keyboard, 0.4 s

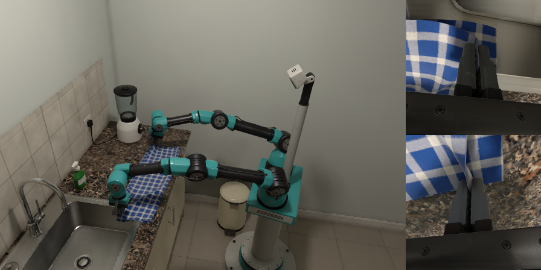R -260 1185 1699, -12 99 2, -98 -12 16, 2. L -356 1190 1095, 1 100 0, -99 1 16, 2. Camera 2135, 3 55 84, 100 -5 0

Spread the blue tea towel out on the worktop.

R> a4 f9 w1 x2 L> a4 f10 w1 j1 x2
